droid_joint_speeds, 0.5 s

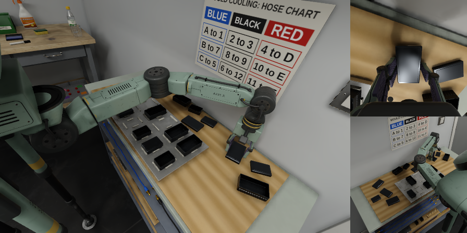R joints -3 99 88 68 -97 -95 -83, 762 -328 880, 0 0 -100, 30 -95 0, 57. Torso joints 614. Base. Camera 280 -469 1392, 51 57 -65, 78 -62 7

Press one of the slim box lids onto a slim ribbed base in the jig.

[-0.24, 0.19, -0.14, 0.36, -0.19, -0.11, 0.03, 0.60, -0.003, 0.000, 0.000, 0.000]
